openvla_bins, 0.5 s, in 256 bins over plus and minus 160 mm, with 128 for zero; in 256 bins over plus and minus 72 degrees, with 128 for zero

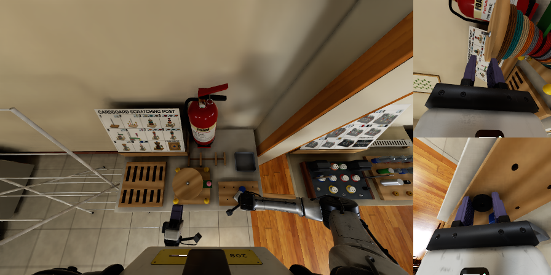R 200 374 829, 0 37 93, -72 -64 26, 38. L -124 304 593, 9 -93 36, 1 36 93, 24. Base. Head 0 69. Camera 914, 0 -36 -93

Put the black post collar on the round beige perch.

128 126 123 128 128 128 88 128 128 129 128 128 128 66 128 128 128 128 128
